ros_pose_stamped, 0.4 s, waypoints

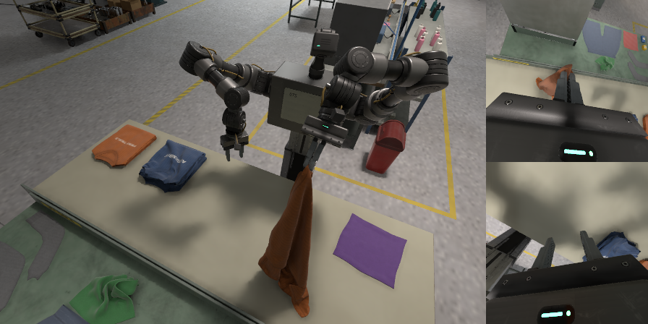R 438 -202 1217, -1 0 -100, 76 -65 -1, 50. L 638 135 1516, 70 -8 -71, -6 -100 5, 3. Base. Camera 1150 183 2016, -63 -30 -72, -45 89 2
right_pose: {position: {x: 0.4382, y: -0.2020, z: 1.2168}, orientation: {x: -0.908, y: -0.420, z: 0.002, w: 0.002}}
right_gripper: {position: 0.0500}
left_pose: {position: {x: 0.6382, y: 0.1355, z: 1.5157}, orientation: {x: 0.923, y: -0.017, z: 0.382, w: 0.035}}
left_gripper: {position: 0.0031}
base: {forward: 0.0000, left: 0.0000, turn_left: 0.000}

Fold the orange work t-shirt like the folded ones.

right_pose: {position: {x: 0.4377, y: -0.2016, z: 1.2483}, orientation: {x: -0.908, y: -0.420, z: 0.002, w: 0.002}}
left_pose: {position: {x: 0.6377, y: 0.1351, z: 1.5485}, orientation: {x: 0.923, y: -0.017, z: 0.382, w: 0.035}}
left_gripper: {position: 0.0016}
